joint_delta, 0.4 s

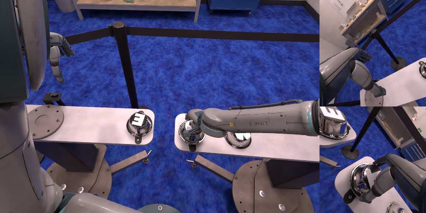R joints 110 22 42 110 38 40 -106, 492 -9 50, -4 -7 -100, 86 50 -7, 93, tips 15 -9 122, 24 104 119, 6 105 123, -8 31 75, -18 31 67. L joints 165 -19 -48 126 -124 44 100, 429 418 335, 0 0 -100, -94 -33 0, 93, tips 15 10 122, 21 -103 119, 4 -105 123, -13 -106 119, -28 -102 98. Torso joints 771. Camera 119 21 697, 55 17 -81, 29 -96 0

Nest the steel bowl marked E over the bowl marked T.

R499504508500506506487500t500500500i500501500m500500499r500501503l500501503 L500499499499498502501500 T499
